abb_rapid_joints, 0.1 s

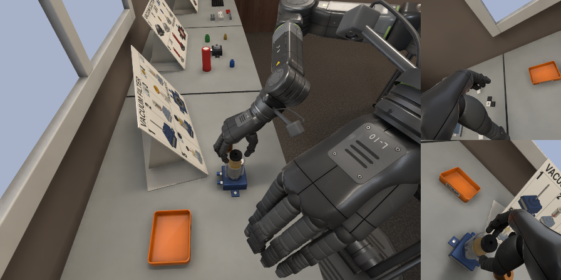R joints 88 57 -95 110 50 -73 77, 508 -271 978, -1 -1 -100, 97 -26 0, 44, tips 15 18 124, 24 77 126, 6 77 125, -10 41 64, -22 40 58. L joints 82 -7 -35 69 20 -109 37, 583 -16 1201, 0 0 -100, -100 0 0, 96, tips 15 12 123, 21 -106 124, 4 -106 125, -13 -107 122, -28 -104 102. Torso joints 343. Camera 716 47 1457, -26 -62 -74, -91 42 -3
T_ROB_R: MoveAbsJ [87.7,56.7,-95.2,110.4,49.6,-72.5,76.7], vmax, fine, tool0;
T_ROB_R: g_MoveTo 44.1;
T_ROB_R: Set_thumb [14.5,17.6,123.8];
T_ROB_R: Set_index [23.9,76.9,125.6];
T_ROB_R: Set_middle [5.7,76.6,125.1];
T_ROB_R: Set_ring [-10.4,40.5,64.1];
T_ROB_R: Set_little [-21.9,39.7,58.2];
T_ROB_L: MoveAbsJ [81.8,-6.8,-34.9,69.4,20.2,-109.0,37.3], vmax, fine, tool0;
T_ROB_L: g_MoveTo 96.0;
T_ROB_L: Set_thumb [15.0,12.0,123.1];
T_ROB_L: Set_index [21.1,-105.6,124.2];
T_ROB_L: Set_middle [4.0,-106.2,125.3];
T_ROB_L: Set_ring [-12.6,-106.9,121.5];
T_ROB_L: Set_little [-28.1,-104.4,102.2];
Set_torso [342.7];

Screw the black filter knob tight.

T_ROB_R: MoveAbsJ [88.0,61.9,-95.5,108.1,59.8,-55.4,47.9], vmax, fine, tool0;
T_ROB_R: g_MoveTo 44.6;
T_ROB_R: Set_thumb [14.6,17.6,123.9];
T_ROB_R: Set_index [23.8,76.9,125.6];
T_ROB_R: Set_middle [5.7,76.4,125.1];
T_ROB_R: Set_ring [-10.4,40.6,65.0];
T_ROB_R: Set_little [-21.6,39.7,58.3];
T_ROB_L: MoveAbsJ [81.7,-6.7,-34.9,69.3,20.2,-108.9,37.2], vmax, fine, tool0;
